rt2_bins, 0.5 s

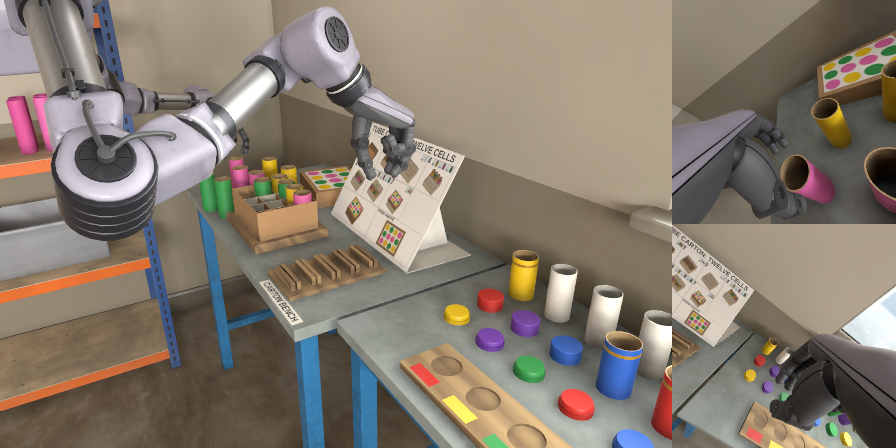R 438 -381 1133, 1 1 -100, 100 -1 1, 21, tips 15 29 124, 22 65 125, 5 65 125, -11 40 66, -27 37 60. L 478 622 923, 0 0 -100, -94 -34 0, 65, tips 15 -7 124, 24 -86 125, 5 -87 125, -11 -40 66, -27 -38 59. Base. Camera 36 -1027 1374, 41 82 -40, 89 -46 -4

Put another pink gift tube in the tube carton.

0 128 128 128 128 128 128 200 128 128 128 128 128 128 128 128 128 128 128 128 128 128 128 128 128 110 128 128 128 153 128 116 128 126 140 128 128 139 129 128 128 128 128 128 128 128 128 128
